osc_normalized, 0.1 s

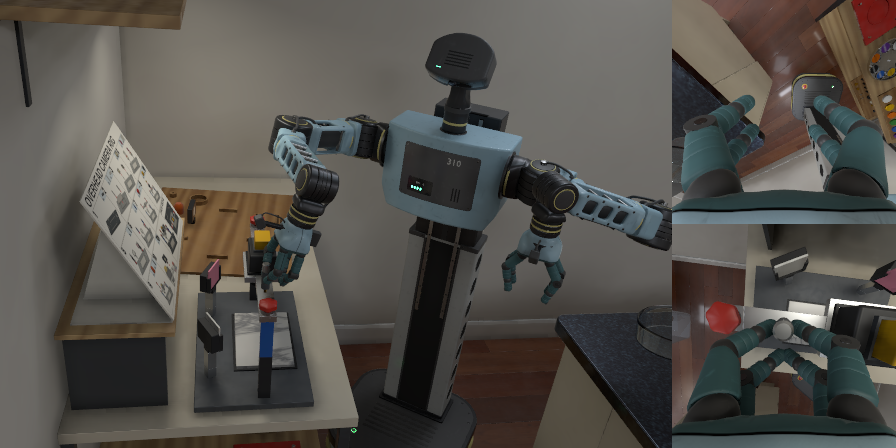R 615 -166 265, 23 -24 -94, -72 -70 0, 10, tips 19 -13 130, 19 13 130, -19 5 130, -19 -5 130. L 361 301 280, 0 0 -100, 0 -100 0, 60, tips 19 38 131, 19 -38 131, -19 -37 131, -19 38 131. Base. Camera 1579 399 978, -81 -37 -46, -45 89 9

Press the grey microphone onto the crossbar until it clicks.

[-0.002, 0.001, -0.005, 0.000, 0.000, 0.000, 0.99, 0.000, 0.000, 0.000, 0.000, 0.000, 0.000, 0.000, 0.000, 0.000, 0.000, 0.000, 0.000, 0.000, 0.000, 0.000, 0.000, 0.000, 0.000, -0.08, 0.000, 0.000, 0.000, 0.000, 0.000, 0.000, 0.000, 0.000, 0.000, 0.000, 0.000, 0.000, 0.000, 0.000, 0.000]
